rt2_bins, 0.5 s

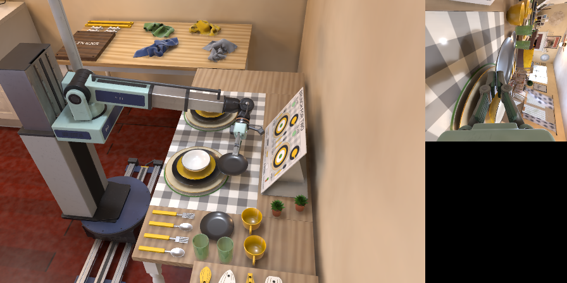R 752 -126 84, -11 -88 -46, -6 -45 89, 3. Camera 855 -1214 1181, -13 72 -68, 99 14 -4

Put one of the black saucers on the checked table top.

0 137 220 134 127 128 139 255
